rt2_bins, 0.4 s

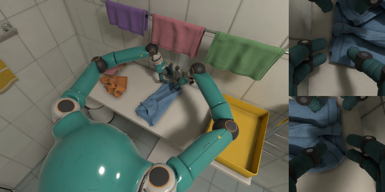R 645 -18 913, 21 43 -88, 98 -10 18, 25, tips 0 -21 145, 12 21 146, -12 21 147. L 647 53 910, 19 -41 -89, -98 -7 -18, 27, tips 0 22 146, 12 -21 147, -12 -22 147. Base. Camera -10 -258 1667, 48 37 -79, 58 -81 -2

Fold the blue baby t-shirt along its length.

0 130 128 123 127 135 130 204 128 128 128 128 128 128 128 128 128 130 128 124 128 135 124 201 128 128 128 128 128 128 128 128 128 128 128 128
